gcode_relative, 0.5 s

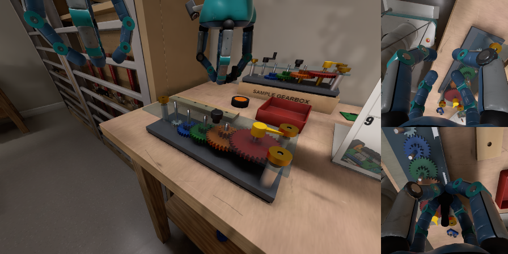R 426 108 136, 0 0 -100, 33 -94 0, 11, tips 0 -9 122, 10 0 122, 0 16 122, -14 0 122. L 288 242 179, 0 0 -100, 60 80 0, 31, tips 0 22 123, 22 0 123, 0 -22 123, -22 0 123. Base. Head 26 33. Camera 157 39 197, 75 37 -55, 44 -90 0

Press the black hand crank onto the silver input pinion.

T1 G91 G1 X0.0 Y0.3 Z-0.3 A0.0 B0.0 C0.0 S0.0
T1 M100 (index) 0.9 0.0 0.1
T2 G91 G1 X-0.2 Y0.3 Z-0.1 A0.0 B0.0 C0.0 S31.3
M100 (base) 1.8 -10.0 12.3
